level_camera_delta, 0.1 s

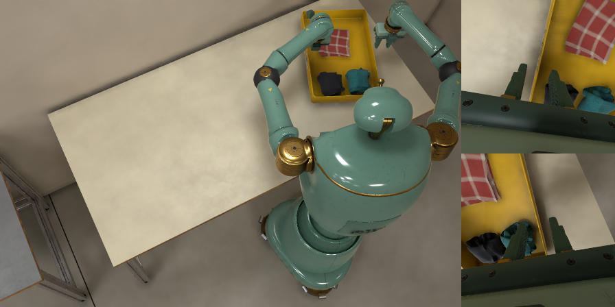R 672 1734 1167, 0 100 1, 100 0 6, 36. L 379 1735 1148, -1 98 21, 100 0 6, 36. Base. Camera 2679, 3 93 37, 100 -3 0

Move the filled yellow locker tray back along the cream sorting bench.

R512481473499500500500 L496480472483500499500 B500500500
